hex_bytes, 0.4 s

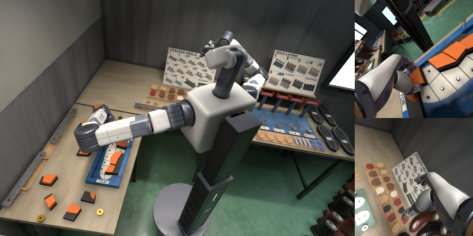R 313 689 1349, 0 100 0, -50 0 86, 96, tips 15 -12 123, 21 106 124, 4 106 125, -13 107 122, -28 104 102. L -159 1023 827, 7 100 -3, -98 7 19, 42, tips 15 -17 125, 24 -77 125, 6 -73 125, -10 -43 56, -22 -41 51. Camera 1066, 11 68 73, 99 -16 0

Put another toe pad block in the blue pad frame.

80080080080080080000080080080080080080080080080080080080080080080080A80682B800800800B637FC87380E8097C78037FA7C4817800800800800800800
